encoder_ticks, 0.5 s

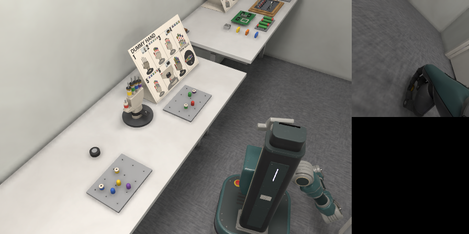R joints -6 41 -12 94 16 -48 38, 465 -344 26, 0 -1 -100, 97 -25 0, 7, tips 18 31 106, 18 62 108, 7 44 65, -10 42 58, -21 41 52. Torso joints 57. Base. Camera -920 183 1809, 67 20 -71, 29 -96 0
1980,2515,1906,3122,2232,1505,2476,7,18,31,106,18,62,108,7,44,65,-10,42,58,-21,41,52,57,0,0,2048

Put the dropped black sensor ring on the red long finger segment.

1995,2515,1875,3244,2119,1364,2471,0,17,33,104,19,56,106,7,44,65,-10,41,58,-21,41,52,57,0,0,2048
